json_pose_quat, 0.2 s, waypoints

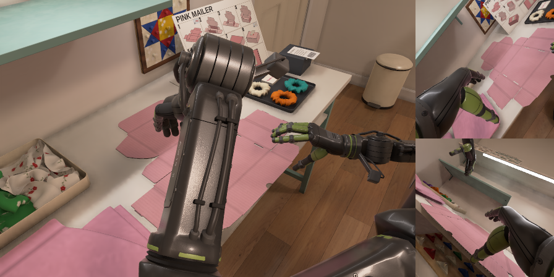R 357 -51 61, 68 44 -58, 49 32 81, 96, tips 15 -12 123, 21 106 124, 4 106 125, -13 107 122, -28 104 102. L 415 239 247, 0 0 -100, -94 35 0, 96, tips 15 10 124, 21 -102 126, 4 -103 125, -12 -103 122, -28 -102 103. Base. Camera 135 528 596, 50 -58 -64, -76 -65 0
{"right": {"position": [0.357, -0.051, 0.061], "rotation": [0.218, 0.426, 0.781, 0.401], "gripper": 0.096, "thumb": [0.015, -0.012, 0.123], "index": [0.021, 0.106, 0.124], "middle": [0.004, 0.106, 0.125], "ring": [-0.013, 0.107, 0.122], "little": [-0.028, 0.104, 0.102]}, "left": {"position": [0.415, 0.239, 0.247], "rotation": [0.001, 0.571, -0.821, -0.001], "gripper": 0.096, "thumb": [0.015, 0.010, 0.124], "index": [0.021, -0.102, 0.126], "middle": [0.004, -0.103, 0.125], "ring": [-0.012, -0.103, 0.122], "little": [-0.028, -0.102, 0.103]}, "base": [0.000, 0.000, 0.000]}

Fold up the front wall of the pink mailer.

{"right": {"position": [0.359, -0.048, 0.036], "rotation": [0.220, 0.425, 0.780, 0.403]}, "left": {"position": [0.428, 0.214, 0.220], "rotation": [0.001, 0.505, -0.863, 0.001], "gripper": 0.092, "thumb": [0.015, 0.005, 0.125], "middle": [0.004, -0.102, 0.125], "ring": [-0.012, -0.101, 0.122], "little": [-0.028, -0.101, 0.104]}}
